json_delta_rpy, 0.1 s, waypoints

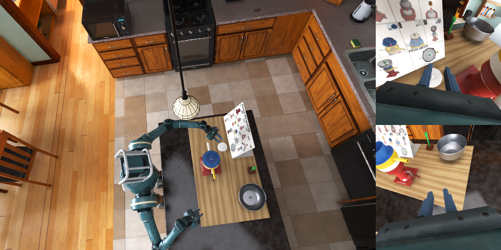R 429 -327 1220, 65 31 -69, 43 -90 -1, 24. L 698 227 1093, 62 -55 -56, -67 -75 0, 29. Base. Camera 446 -385 2900, 0 41 -91, 99 -15 -7

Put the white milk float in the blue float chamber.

{"right": {"position": {"x": -6.9, "y": -15.9, "z": -1.9}, "rotation": {"roll": -0.1, "pitch": 0.4, "yaw": -0.3}}, "left": {"position": {"x": 0.9, "y": -1.0, "z": -52.4}, "rotation": {"roll": -0.1, "pitch": 0.0, "yaw": 0.9}}, "base": {"forward": -0.5, "left": 0.4, "turn_left": 0.0}}
